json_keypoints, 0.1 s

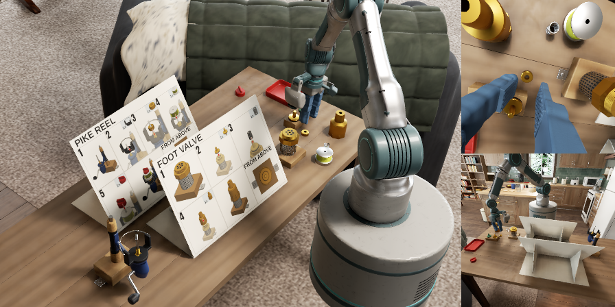R 494 -281 78, -2 12 -99, -7 99 12, 32. Base. Camera -522 1134 1410, 52 -55 -66, -70 -71 3
{"arm": {"points": [496.3, -296.0, 196.8, 496.2, -307.1, 74.5, 492.6, -255.6, 80.9]}, "base": [0.0, 0.0, 0.000]}

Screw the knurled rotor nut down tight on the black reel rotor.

{"arm": {"points": [497.5, -298.5, 166.7, 498.0, -310.4, 44.5, 495.1, -258.8, 50.5]}}
